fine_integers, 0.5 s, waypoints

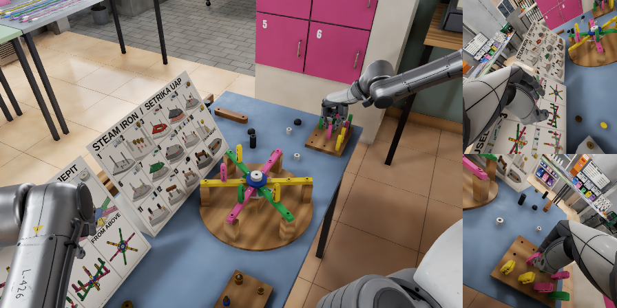R 718 -276 69, 0 0 -100, 83 56 0, 0, tips 17 39 134, 17 61 135, 7 47 74, -11 44 65. L 484 532 244, 0 0 -100, -92 40 0, 32, tips 15 -27 134, 25 -75 135, 7 -75 135, -11 -44 71. Base. Camera -8 464 804, 68 -34 -66, -46 -89 -2
71786,-27565,6853,-14776,-27700,1,0,1666,3891,13382,1735,6061,13509,664,4743,7382,-1077,4369,6503,48364,53233,24389,-17196,26273,-25,3223,1461,-2654,13417,2535,-7478,13508,675,-7515,13540,-1080,-4357,7137,0,0,0

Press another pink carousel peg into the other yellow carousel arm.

71746,-27644,7783,-14778,-27699,8,4,1948,6603,12225,2266,3492,12236,669,4755,6908,-1081,4525,6100,48377,53272,24369,-17284,26234,-43,3211,1439,-2577,13417,2534,-7399,13507,672,-7558,13539,-1078,-4358,7146,-8,21,-3
